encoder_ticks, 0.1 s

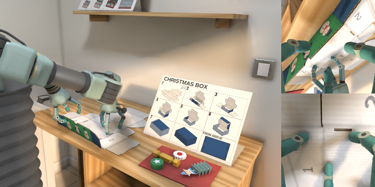R joints 64 12 -78 62 97 -101 -70, 571 -69 17, -1 1 -100, -87 49 1, 76, tips 0 -46 146, 41 24 146, -39 24 146. L joints 60 22 -87 126 81 -129 32, 430 49 95, 46 0 -89, 30 94 15, 64, tips 0 39 141, 36 -21 142, -34 -20 141. Torso joints 433. Base. Camera -151 -862 540, 73 61 -31, 65 -76 3
2782,2181,1160,2756,3149,899,1251,76,0,-46,146,41,24,146,-39,24,146,2735,2300,1056,3480,2969,583,2411,64,0,39,141,36,-21,142,-34,-20,141,433,0,0,2048

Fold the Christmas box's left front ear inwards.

2767,2185,1158,2756,3128,918,1244,78,0,-47,147,44,28,148,-36,21,146,2766,2341,1121,3444,3144,653,2438,71,0,46,145,39,-22,145,-39,-23,145,433,0,0,2048
